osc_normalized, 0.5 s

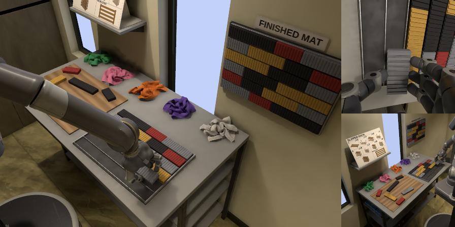R 576 -378 78, 28 10 -95, 91 28 30, 39, tips 0 -32 175, 30 31 178, 0 31 178, -30 31 178. Base. Camera 292 -976 955, 42 62 -66, 83 -55 1

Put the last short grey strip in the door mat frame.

[0.013, -0.053, -0.040, 0.002, -0.005, -0.049, 0.68, 0.000, 0.000, 0.000, 0.000, 0.000, 0.000, 0.000, 0.000, 0.000, 0.000, 0.000, 0.000, 0.000, 0.000, 0.000]
